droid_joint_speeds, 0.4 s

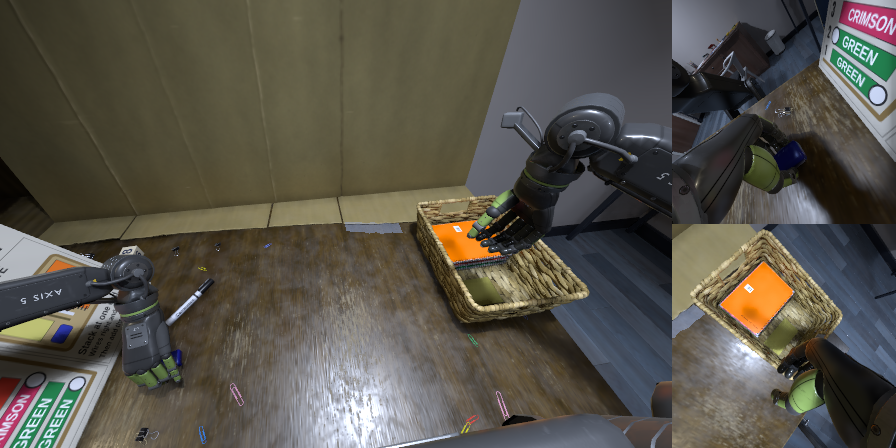R joints 97 79 -82 117 -83 103 -56, 368 -332 1001, -5 59 -81, 7 -81 -59, 24, tips 15 27 124, 21 67 126, 5 67 125, -13 67 122, -28 69 109. L joints 89 62 -122 102 -70 84 41, 293 340 773, 0 0 -100, 99 14 0, 31, tips 16 -23 124, 21 -69 125, 4 -69 125, -13 -66 121, -27 -90 109. Torso joints 382. Base. Head -8 46. Camera 102 -11 1352, 69 -10 -72, -14 -99 0

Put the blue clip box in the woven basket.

[0.00, 0.00, 0.00, -0.01, 0.00, 0.00, 0.00, 0.75, 0.000, 0.000, 0.000, 0.000, 0.000, 0.000, 0.000, 0.000, 0.000, 0.000, 0.000, 0.000, 0.000, 0.000, 0.000, 0.32, -0.51, 0.13, 0.09, 0.06, 0.47, -0.20, 0.83, 0.000, 0.000, 0.000, 0.000, 0.000, 0.000, 0.000, 0.000, 0.000, 0.000, 0.000, 0.000, 0.000, 0.000, 0.000, -0.001, 0.000, 0.000, 0.000, 0.00, 0.00]
